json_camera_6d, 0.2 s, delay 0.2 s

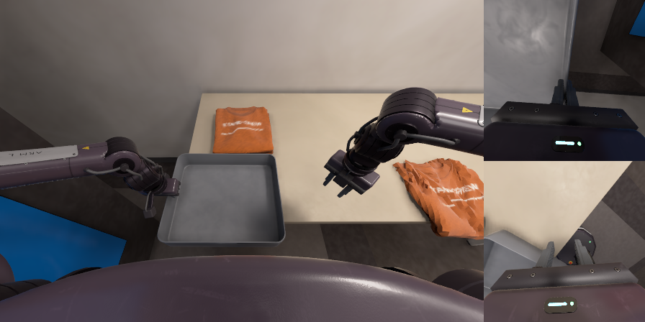R 283 81 529, 1 57 82, 65 62 -44, 40. L -261 125 642, 0 42 91, -100 0 0, 4. Base. Head 0 55. Camera 655, 0 -57 -82
{"right": {"position": [0.283, 0.081, 0.529], "rotation": [0.761, -0.535, 0.367, 0.648, 0.622, -0.439], "gripper": 0.040}, "left": {"position": [-0.261, 0.125, 0.642], "rotation": [-0.003, 0.908, -0.420, -1.000, -0.003, 0.001], "gripper": 0.004}, "base": [0.000, 0.000, 0.000], "head": [0.000, 0.961]}

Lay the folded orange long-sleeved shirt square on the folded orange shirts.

{"right": {"position": [0.283, 0.081, 0.530], "rotation": [0.761, -0.534, 0.367, 0.648, 0.622, -0.438], "gripper": 0.040}, "left": {"position": [-0.260, 0.125, 0.643], "rotation": [-0.002, 0.907, -0.420, -1.000, -0.001, 0.002], "gripper": 0.000}, "base": [0.000, -0.044, -0.002], "head": [0.000, 0.961]}
